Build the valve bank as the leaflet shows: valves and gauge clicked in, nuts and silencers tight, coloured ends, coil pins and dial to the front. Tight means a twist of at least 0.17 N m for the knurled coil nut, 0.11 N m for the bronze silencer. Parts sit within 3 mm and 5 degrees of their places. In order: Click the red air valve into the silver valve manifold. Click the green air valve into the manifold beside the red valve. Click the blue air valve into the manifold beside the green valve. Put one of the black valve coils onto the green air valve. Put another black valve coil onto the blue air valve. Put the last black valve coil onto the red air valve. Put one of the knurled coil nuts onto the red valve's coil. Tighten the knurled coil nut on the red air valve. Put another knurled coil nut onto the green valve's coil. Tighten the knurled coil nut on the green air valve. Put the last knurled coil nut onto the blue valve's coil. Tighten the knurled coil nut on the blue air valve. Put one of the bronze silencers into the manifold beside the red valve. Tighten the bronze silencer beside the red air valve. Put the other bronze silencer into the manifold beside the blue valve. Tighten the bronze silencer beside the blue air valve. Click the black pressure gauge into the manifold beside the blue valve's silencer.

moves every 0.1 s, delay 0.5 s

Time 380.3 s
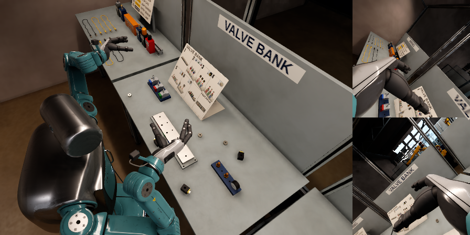C552 R496636350488503599599500512096t515488623i521606624m504606625e495702279 L443630462592512538539490408096t515512623i521394624m504394625e366659464

hold
R500498500 L499498500
R499493500e498494500 L499494500e495492498
R498487499e495489500 L498488500e492484496
R497482499e493484499 L498482499e489476495
R498478500e493480499 L499478499e488471493
R500474500500500499500e494475500 L500473499500500499500e486467491
R500476500e494478500 L499475500e488470493
R500479500e493480499 L499479500e491473495
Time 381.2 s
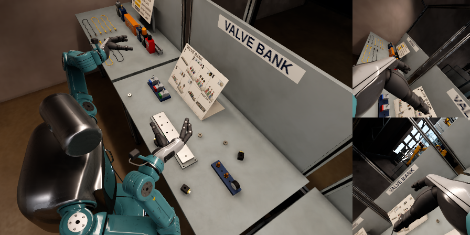C552 R496634350488503599599500512096t515488623i521606624m504606625e495701279 L443628462592512538539490408096t515512623i521394624m504394625e366658463

R500480500e493481499 L500480500e493474496
R500479500e494480499 L500479500e493473496
R500478500e494479499 L500479500e493473495
R500480500e493481499 L500480500e493474496
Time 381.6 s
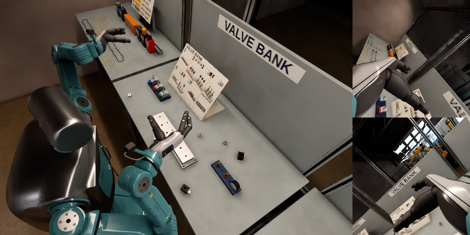C552 R495623350488504599599499512096t515488623i521606624m504606625e492692279 L442618462592511538539490409096t515512623i521394624m504394625e360646460

R501480500e493481499 L500480500e494474496
R501479500e494480499 L501479500e494473496
R500479500e494480499 L501479500e495473496
R500480500e494480499 L500480500e495473497
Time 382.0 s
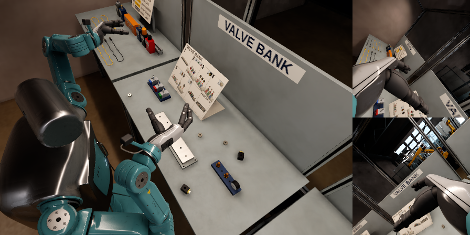C552 R495613350488504599599499512096t515488623i521606624m504606625e489681278 L442608462592511538539490409096t515512623i521394624m504394625e356631457

R501479500e494480499 L500479500e495473496
R501479500e495480500 L501479500500500501500e496473496
R501482500500500501500e495482500 L501481500e496475497
R501482500e495481500 L501481500e496475497
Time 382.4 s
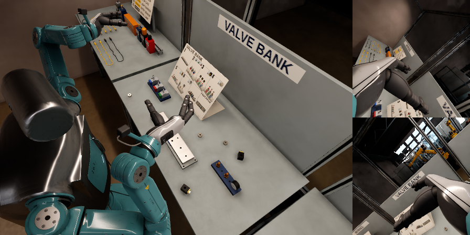C552 R495604350488504599599499512096t515488623i521606624m504606625e486673278 L442599462592511538539490409096t515512623i521394624m504394625e353619456

R501480500e495481500 L501480500e496474497
R501483500e494483499 L501483500e496476498
R501489500e494488499 L501488500e497480499
R501495501e496494500 L501494500e498488499
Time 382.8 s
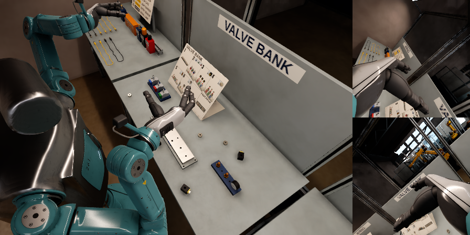C552 R496596350488503599599499512096t515488623i521606624m504606625e484666278 L443591462592512538539490409096t515512623i521394624m504394625e352610454

Le498496499
hold
hold
hold
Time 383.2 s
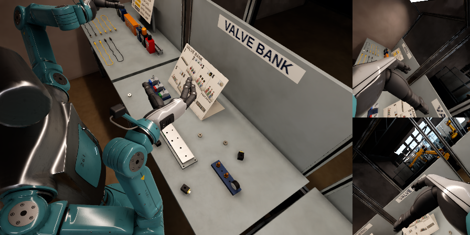C552 R496589350488503599599500512096t515488623i521606624m504606625e482658278 L443583462592512538539490408096t515512623i521394624m504394625e350599453

hold
B502505501
B506517502
B512532503
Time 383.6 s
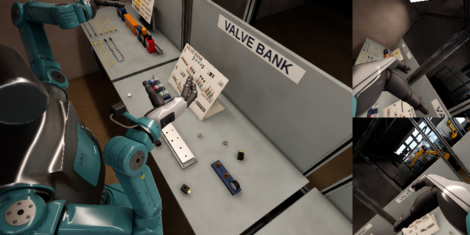C552 R496589350488503599599500512096t515488623i521606624m504606625e481657277 L443583462592512538539490408096t515512623i521394624m504394625e350596453

B516542505
B517546505
B515541505
B511530503
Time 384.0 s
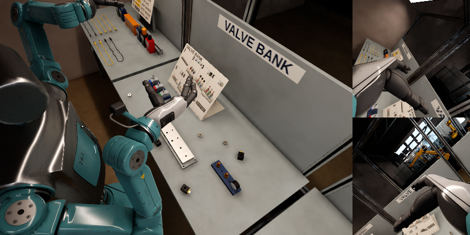C552 R496588352488503599599500512096t515488623i521606624m504606625e481657281 L443582463592511538539491409096t515512623i521394624m504394625e350596456

B505514502
R500499495
hold
hold
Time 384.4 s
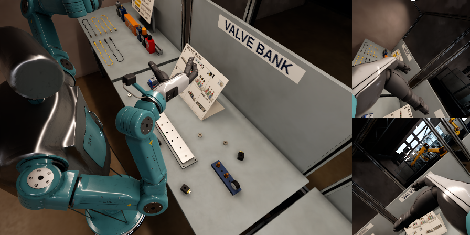C552 R498589376486504599599500514096t515488623i521606624m504606625e484657302 L443583487591512540541490409096t515512623i521394624m504394625e350596475

hold
hold
hold
hold
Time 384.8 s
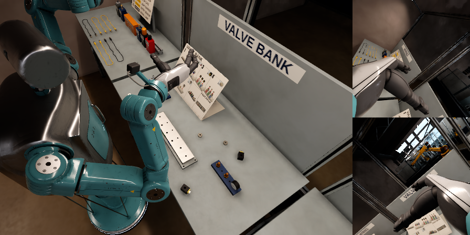C552 R498588380486503599599500514096t515488623i521606624m504606625e485657307 L443582490591512540541490409096t515512623i521394624m504394625e350596479

hold
Li501500500
Lm501500500
Li502500500m502500500
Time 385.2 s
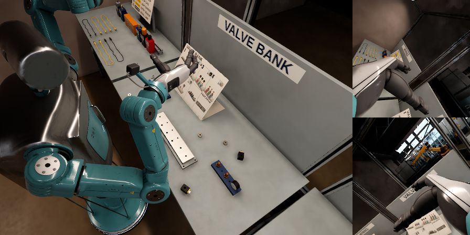C552 R498588379486503599599500514096t515488623i521606624m504606625e485657306 L443583490591512540541490409096t515512623i521394624m504394625e350596479

hold
hold
hold
hold
